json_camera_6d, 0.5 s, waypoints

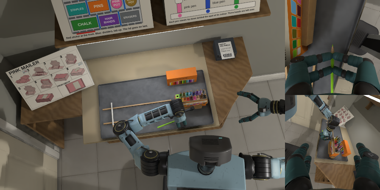R 471 57 1459, -82 2 57, -10 -99 -11, 112, tips 19 -66 131, 19 66 131, -19 66 131, -19 -66 131. L 210 143 1756, 15 37 91, 32 86 -40, 0, tips 19 7 108, 19 -7 108, -19 -7 108, -19 7 108. Base. Camera 1729, -10 -38 -92
{"right": {"position": [0.471, 0.057, 1.459], "rotation": [-0.561, 0.143, -0.815, -0.096, -0.990, -0.108], "gripper": 0.112, "thumb": [0.019, -0.066, 0.131], "index": [0.019, 0.066, 0.131], "middle": [-0.019, 0.066, 0.131], "ring": [-0.019, -0.066, 0.131]}, "left": {"position": [0.210, 0.143, 1.756], "rotation": [0.936, -0.352, -0.014, 0.317, 0.858, -0.403], "gripper": 0.000, "thumb": [0.019, 0.007, 0.108], "index": [0.019, -0.007, 0.108], "middle": [-0.019, -0.007, 0.108], "ring": [-0.019, 0.007, 0.108]}, "base": [0.000, 0.000, 0.000]}

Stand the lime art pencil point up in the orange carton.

{"right": {"position": [0.471, 0.057, 1.459], "rotation": [-0.562, 0.143, -0.815, -0.096, -0.990, -0.107], "gripper": 0.112, "thumb": [0.019, -0.066, 0.131], "index": [0.019, 0.066, 0.131], "middle": [-0.019, 0.066, 0.131], "ring": [-0.019, -0.066, 0.131]}, "left": {"position": [0.202, 0.110, 1.690], "rotation": [0.884, -0.437, -0.167, 0.352, 0.856, -0.378], "gripper": 0.000, "thumb": [0.019, 0.002, 0.104], "index": [0.019, 0.001, 0.102], "middle": [-0.019, 0.001, 0.102], "ring": [-0.019, -0.001, 0.102]}, "base": [0.000, 0.000, 0.000]}
